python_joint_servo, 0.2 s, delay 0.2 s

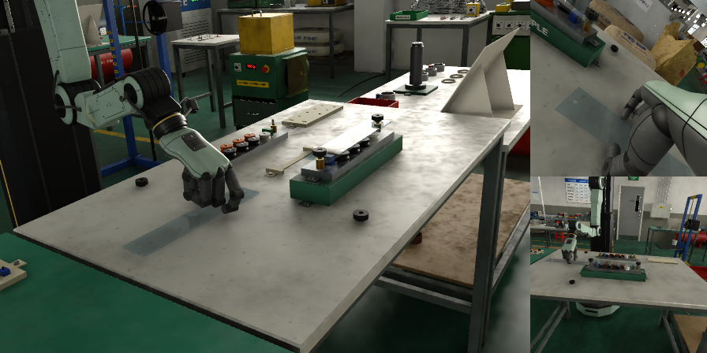R joints 7 0 109 6 -73 -9, 566 -22 4, -2 0 -100, 100 3 -2, 30, tips 22 22 131, 22 90 131, 8 53 80, -13 50 71. Torso joints 655. Base. Camera 1269 -639 435, -63 69 -37, 76 65 -6
arm.servo_j([0.125, -0.006, 1.903, 0.098, -1.276, -0.154])
arm.gripper.move(0.030)
arm.move_thumb(0.022, 0.022, 0.131)
arm.move_index(0.022, 0.090, 0.131)
arm.move_middle(0.008, 0.053, 0.080)
arm.move_ring(-0.013, 0.050, 0.071)
torso.move(0.655)
base.move(0.000, 0.000, 0.000)

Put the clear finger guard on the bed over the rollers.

arm.servo_j([0.125, -0.001, 1.925, 0.097, -1.305, -0.151])
arm.gripper.move(0.015)
arm.move_thumb(0.023, 0.028, 0.129)
arm.move_index(0.022, 0.084, 0.129)
arm.move_middle(0.008, 0.054, 0.076)
arm.move_ring(-0.013, 0.051, 0.069)
